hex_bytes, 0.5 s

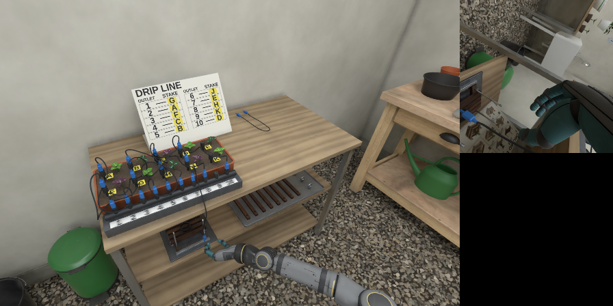R -56 840 496, -45 37 81, -88 0 -48, 31, tips 12 18 104, 18 61 105, 3 61 105. Base. Camera 1544, 0 63 78, 100 0 0

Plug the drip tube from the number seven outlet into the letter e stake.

81D80480E8008008009C8800800800800800800800800800800800800
